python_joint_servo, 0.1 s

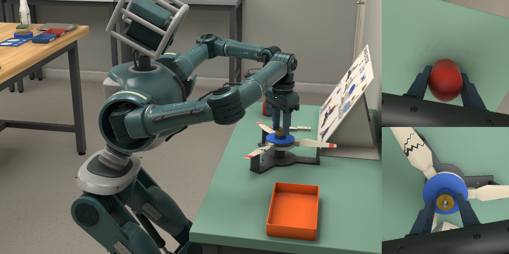R joints 107 12 -88 81 -74 98 -151, 462 -5 104, 0 0 -100, -66 75 0, 40. L joints 130 79 -124 113 -81 92 -148, 381 389 20, 1 -1 -100, -1 100 -1, 49. Torso joints 258. Base. Camera 613 -1713 791, -23 90 -37, 97 24 -1
right.servo_j([1.873, 0.216, -1.540, 1.415, -1.293, 1.712, -2.643])
right.gripper.move(0.040)
left.servo_j([2.269, 1.381, -2.164, 1.967, -1.420, 1.602, -2.582])
left.gripper.move(0.049)
torso.move(0.258)
base.move(0.000, 0.000, 0.000)

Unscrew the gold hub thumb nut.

right.servo_j([1.872, 0.214, -1.541, 1.412, -1.292, 1.713, -2.643])
right.gripper.move(0.042)
left.servo_j([2.264, 1.382, -2.168, 1.966, -1.419, 1.596, -2.584])
left.gripper.move(0.040)
